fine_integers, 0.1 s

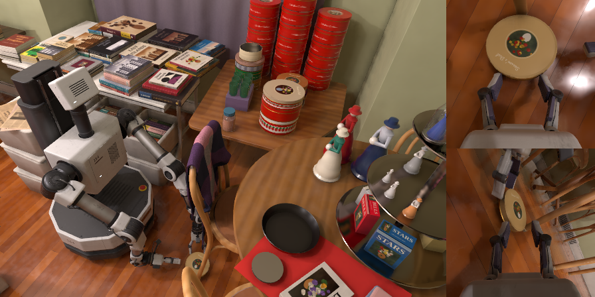R 528 -98 78, 86 42 -29, 46 -37 81, 42. L 599 16 39, 21 -47 -86, -91 -42 0, 69. Camera 1000 -760 1671, -25 69 -68, 93 37 4
52839,-9754,7817,17083,15301,16388,4200,59915,1608,3896,23374,-14942,6496,6882

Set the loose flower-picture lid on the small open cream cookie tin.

52844,-9756,7816,17082,15303,16385,4200,60065,1332,4018,23355,-14885,6602,6798
